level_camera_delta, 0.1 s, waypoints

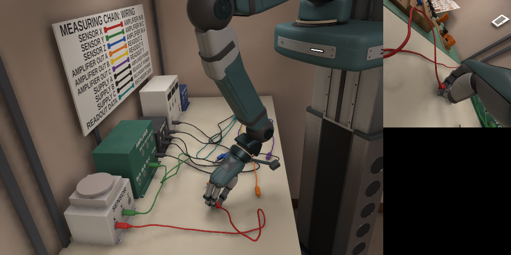R 20 548 633, -30 95 0, -74 -23 -64, 7, tips 18 37 124, 20 59 126, 7 58 125. Base. Camera 567, -4 44 90, 100 9 0

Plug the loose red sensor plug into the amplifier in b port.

R500500500500500500493t496516494i501488496m499494497 B500500500
